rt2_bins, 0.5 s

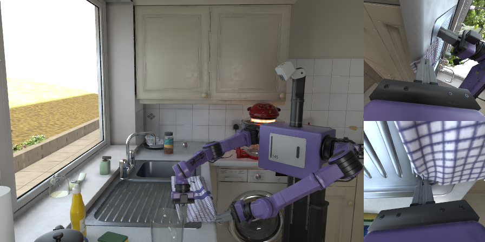R 701 -138 17, 17 23 -96, -82 57 -1, 2. L 578 -42 26, 36 -84 -41, 16 -37 91, 2. Camera 1502 753 634, -66 -74 -15, -75 66 0

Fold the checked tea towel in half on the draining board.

0 127 128 127 128 128 128 249 128 128 128 128 128 128 255
